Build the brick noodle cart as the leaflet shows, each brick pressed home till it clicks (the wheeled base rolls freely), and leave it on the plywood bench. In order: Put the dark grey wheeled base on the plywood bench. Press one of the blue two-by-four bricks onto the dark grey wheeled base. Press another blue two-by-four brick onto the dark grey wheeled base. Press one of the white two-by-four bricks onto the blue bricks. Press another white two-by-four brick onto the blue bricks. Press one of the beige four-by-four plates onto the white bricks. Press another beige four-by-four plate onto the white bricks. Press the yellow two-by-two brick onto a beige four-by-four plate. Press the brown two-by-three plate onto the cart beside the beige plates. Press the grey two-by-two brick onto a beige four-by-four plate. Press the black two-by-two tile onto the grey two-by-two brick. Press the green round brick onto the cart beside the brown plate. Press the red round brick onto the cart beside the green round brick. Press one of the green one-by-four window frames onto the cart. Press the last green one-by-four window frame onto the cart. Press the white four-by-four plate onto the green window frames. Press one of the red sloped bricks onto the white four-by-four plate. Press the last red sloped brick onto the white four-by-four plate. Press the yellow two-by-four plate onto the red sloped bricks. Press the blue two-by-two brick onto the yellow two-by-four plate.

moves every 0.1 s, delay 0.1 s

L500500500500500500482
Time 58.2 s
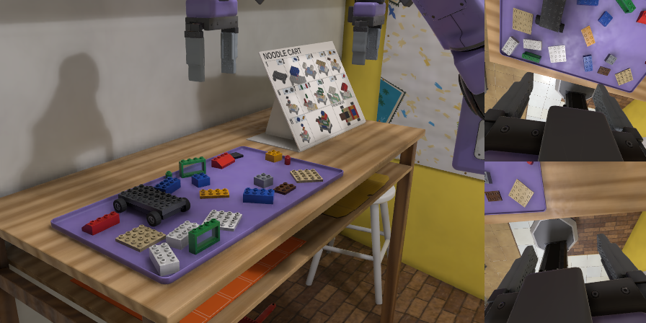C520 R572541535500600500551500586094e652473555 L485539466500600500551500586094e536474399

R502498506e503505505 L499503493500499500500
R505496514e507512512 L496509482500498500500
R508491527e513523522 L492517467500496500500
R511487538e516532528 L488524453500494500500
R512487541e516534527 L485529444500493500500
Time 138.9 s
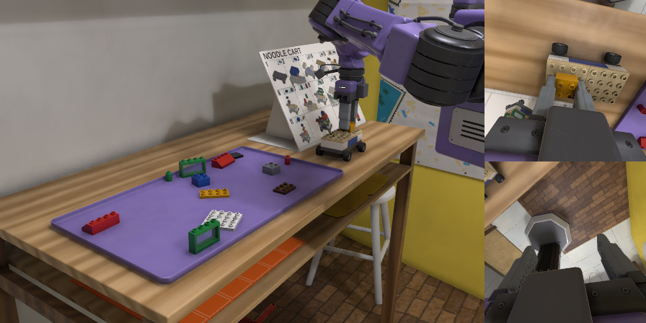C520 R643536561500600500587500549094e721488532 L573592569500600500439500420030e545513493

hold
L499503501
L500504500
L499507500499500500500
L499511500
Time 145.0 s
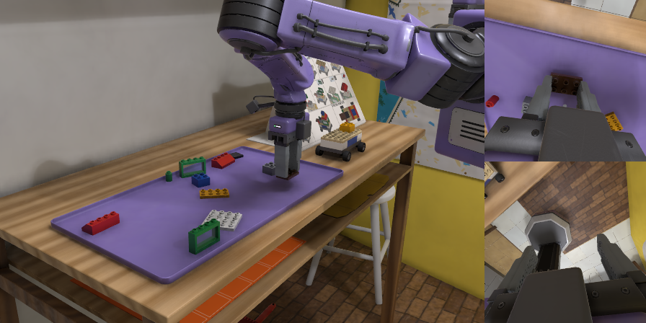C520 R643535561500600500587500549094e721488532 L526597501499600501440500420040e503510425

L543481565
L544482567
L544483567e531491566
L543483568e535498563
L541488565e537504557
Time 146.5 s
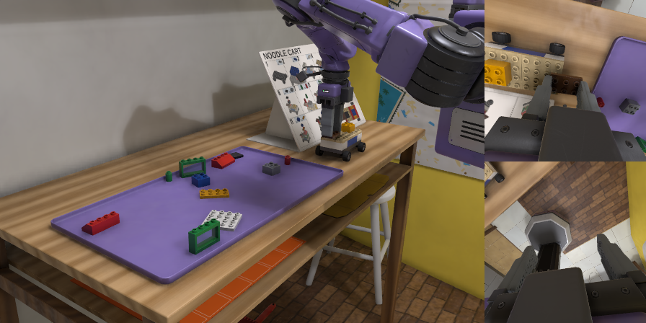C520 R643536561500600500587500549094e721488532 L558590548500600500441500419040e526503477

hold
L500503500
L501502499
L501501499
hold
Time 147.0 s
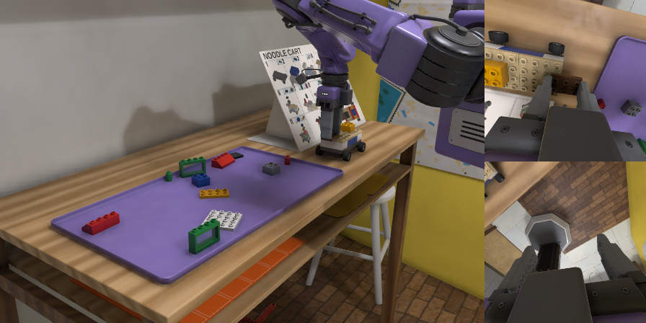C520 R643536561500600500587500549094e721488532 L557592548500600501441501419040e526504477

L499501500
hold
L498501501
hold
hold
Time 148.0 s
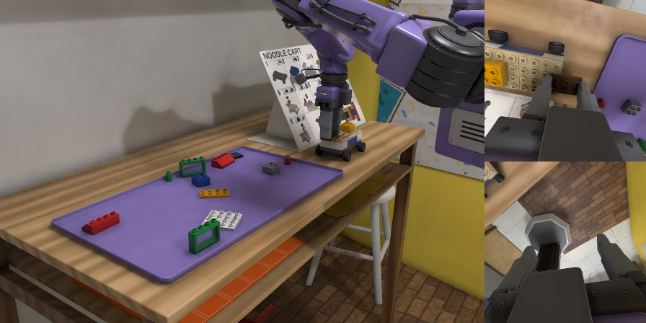C520 R643536561500600500587500549094e721488532 L557592548500600500441500419040e526504477

L500497500
L500495500500501500500
L501496500
L502500500
L501503500
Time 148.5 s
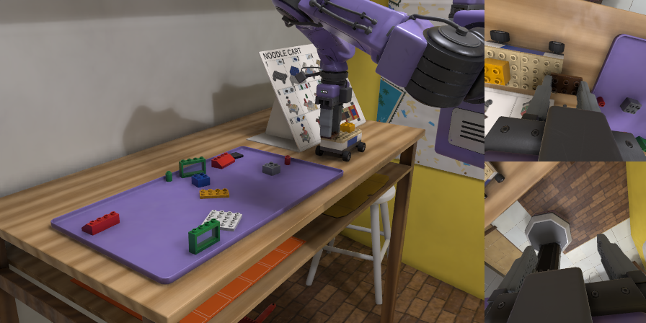C520 R643536561500600500587500549094e721488532 L557590548500600500440500420040e526504477

L500504500
L500503500
L501502499
hold
L501501499
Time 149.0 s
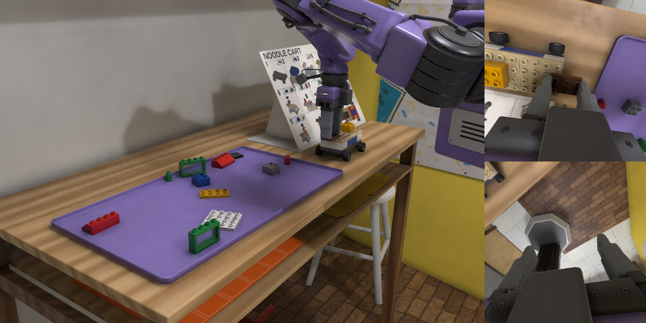C520 R643536561500600500587500549094e721488532 L557592548500600501440500420040e526504477

L500501500
L499501500
L498501501
hold
hold
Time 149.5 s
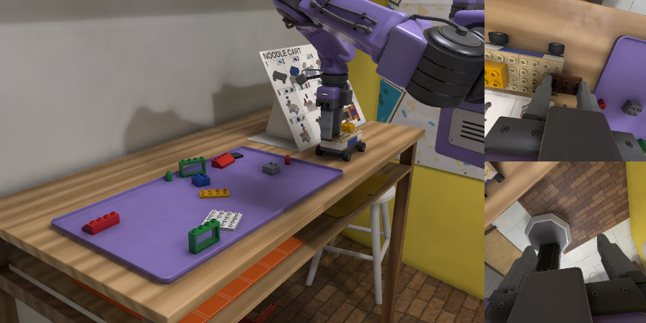C520 R643536561500600500587500549094e721488532 L557592548500600500440500420040e526504477

hold
hold
L499502500
L500503500
L500506500
L500508500499500500500
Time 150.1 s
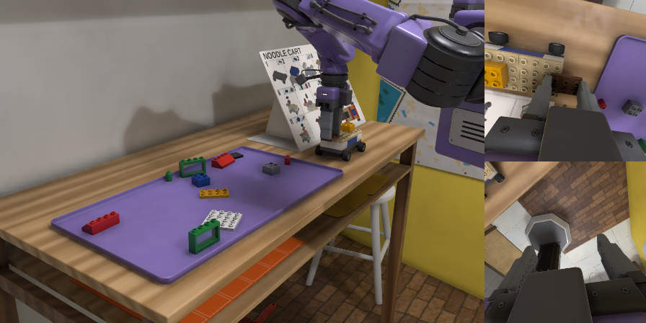C520 R643536561500600500587500549094e721488532 L557592548500600501440500420040e526504477

hold
L499506499
hold
hold
hold
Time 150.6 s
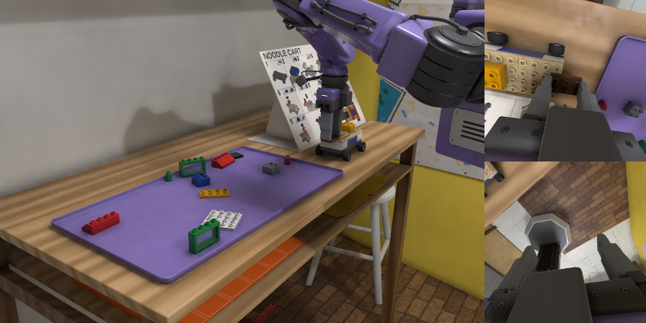C520 R643536561500600500587500549094e721488532 L557593548500600501440501420040e526505478

L499503500
L499501500
L499500500
L499500500500500500515
L499500500500500500511
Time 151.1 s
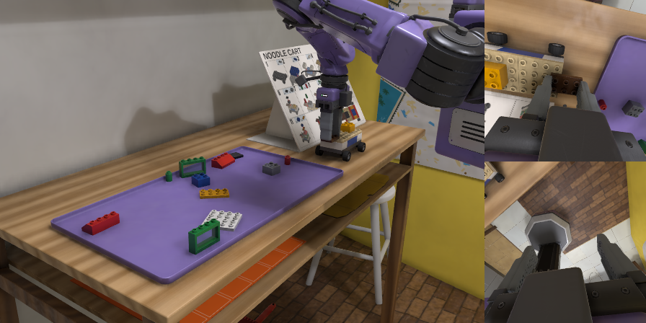C520 R643536561500600500587500549094e721488532 L557593548500600500440500420040e526505478

hold
hold
L501498499
L499488498
L493478494
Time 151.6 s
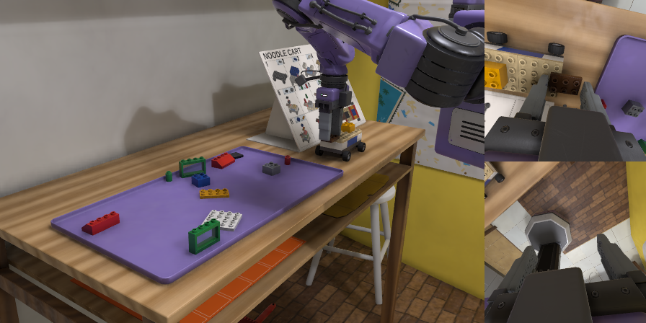C520 R643536561500600500587500549094e721488532 L557592548500600500440500420051e526505478

L474481482500502500500
L454493468500505500500e469497462
L440507460500506500500e462506453
L436514458500506500492e464512451
L437517459500506500500e470515453
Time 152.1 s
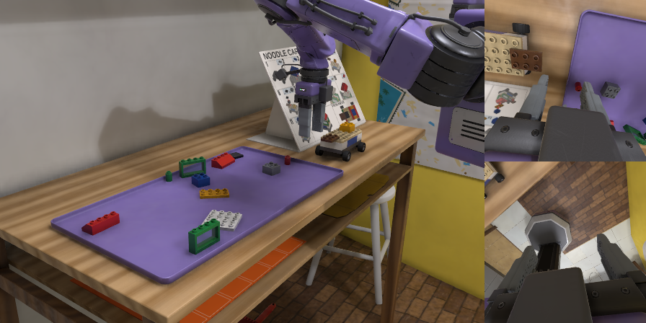C520 R643536561500600500587500549094e721488532 L540588537500600501436501424051e517502465

L441517461499506500500e475516454
L454518469499505500500
L469517479
L485512489
hold
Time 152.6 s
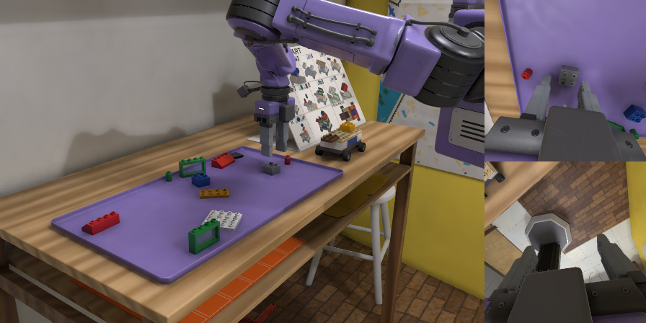C520 R643535561500600500587500549094e721488532 L518596522501600500430501428043e506508447

hold
L500500500
L500500500
L500502500
L500508501500501500500
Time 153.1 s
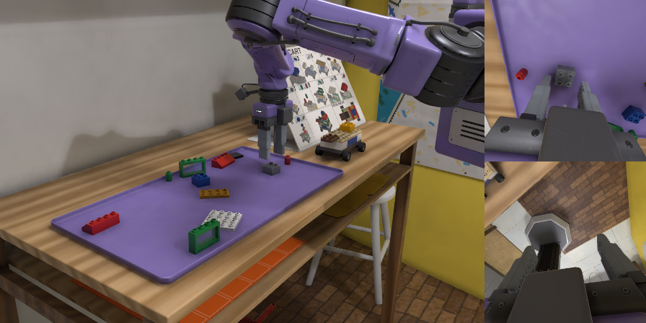C520 R643536561500600500587500549094e721488532 L517597522500600500430500428043e505509446

L501515502
L501518502
L501517500
L500512500
L500507499
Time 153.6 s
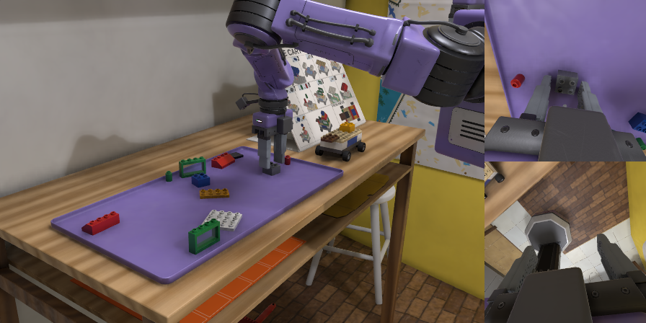C520 R643536561500600500587500549094e721488532 L518603522500600500430500429043e505511448

L500503500
L500501500500500500460
L500501500500500500460
L500501500500500500470
hold
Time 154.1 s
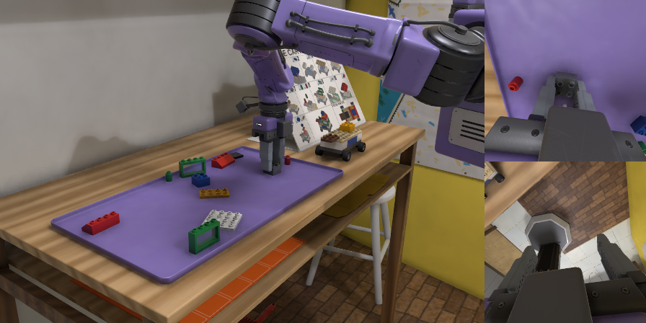C520 R643536561500600500587500549094e721488532 L518605522500600500430500429031e505512449

L500498500
L500488500
L502474502e500492493
L515464511500499500500
L530461523500497500500
L544466534500496500500
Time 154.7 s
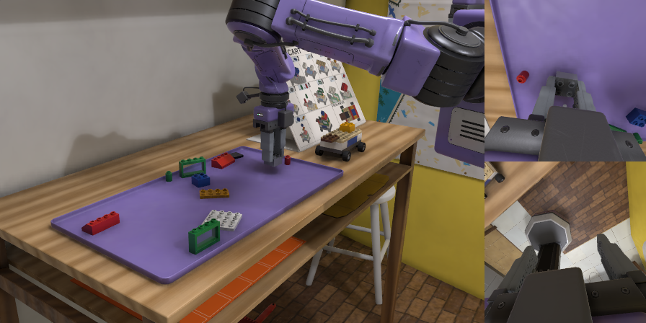C520 R643536561500600500587500549094e721488532 L519597524500600501430501429031e506509448

L550472540500495500500
L553478542500495500500e529487546
L554480542500495500500e532491545
L554481542501496500500e534494543
L553482541501496500500e537495541
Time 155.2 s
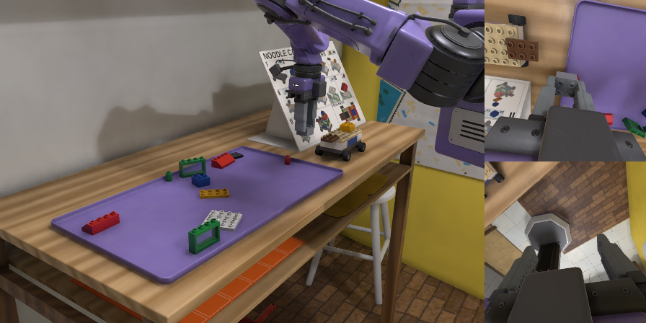C520 R643536561500600500587500549094e721488532 L542584541500600500435499424031e518501466

L551493538501496500500e537501539
L546507533500496500500
L531520522
L514526510
L501520502
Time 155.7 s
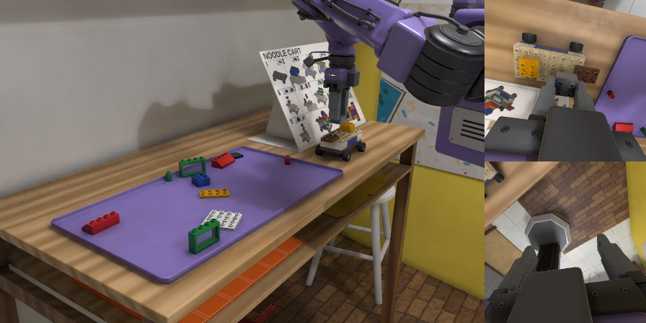C520 R643536561500600500587500549094e721488532 L564583557499600499440499420031e535502484

L498510500
hold
hold
hold
L499501499
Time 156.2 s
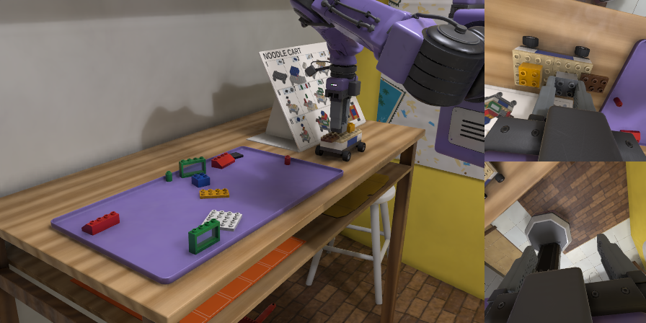C520 R643536561500600500587500549094e721488532 L565588558499600500440500420030e535505485

L497502497
L495504495501501499500
L496505495
L497506496
hold
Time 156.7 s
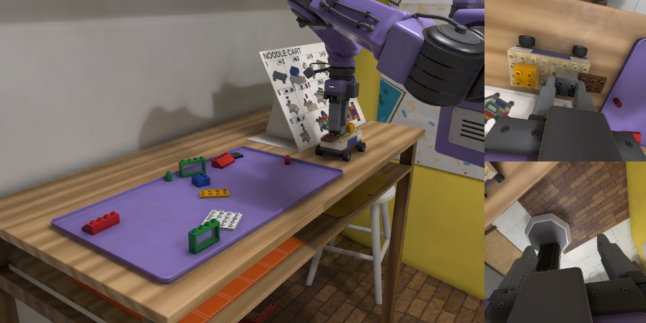C520 R643536561500600500587500549094e721488532 L563589557500600501439501420030e533505484

L500503499
L501502499
L501502499
hold
L500502500
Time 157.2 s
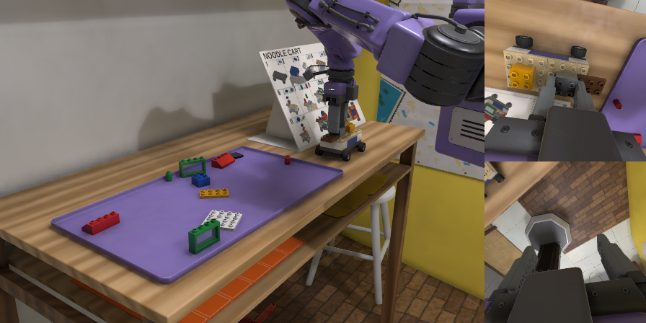C520 R643536561500600500587500549094e721488532 L563590556500600501439501420030e533505484

L499501501
hold
L498501501
hold
hold
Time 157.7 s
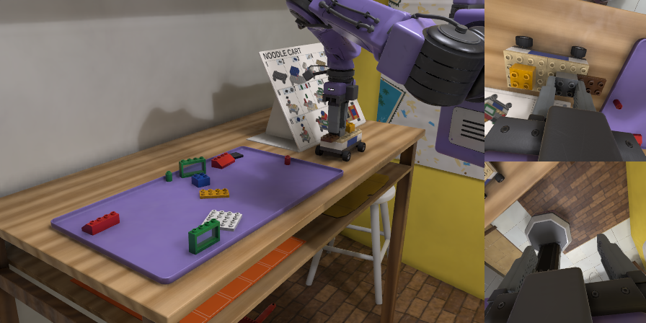C520 R643536561500600500587500549094e721488532 L563590556500600501439501420030e533505484

hold
hold
L499503500
L499504500
L500508500
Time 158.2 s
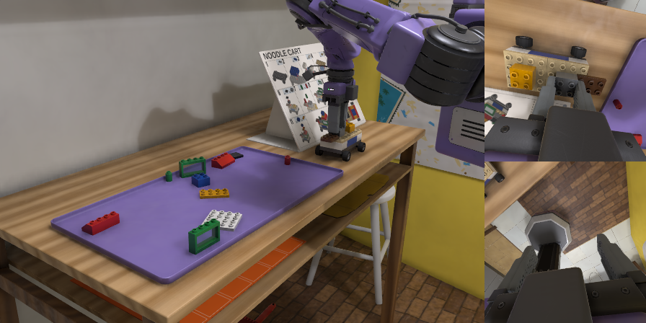C520 R643536561500600500587500549094e721488532 L563590556501600501439501420030e533505484

L500511500499500501500
hold
hold
hold
hold
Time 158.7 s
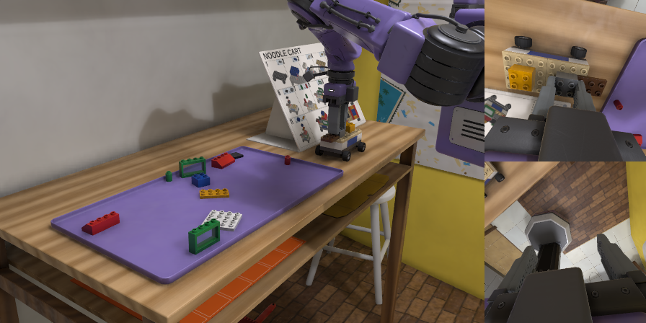C520 R643535561500600500587500549094e721488533 L563591556500600500439500420030e534506484

L499504500
L499500500500500500500
hold
L500500500500500500514
L500500500500500500512
